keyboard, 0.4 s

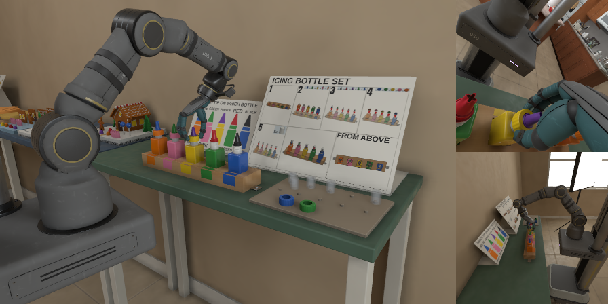R -108 214 926, 0 100 0, -95 0 -32, 28, tips 13 19 104, 21 59 106, 6 59 105. Base. Camera 329, -1 28 96, 100 4 0

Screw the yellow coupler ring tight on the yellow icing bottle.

> e29 x17 thumb 1 8 -2 index 0 -4 -1 middle 0 -4 -2
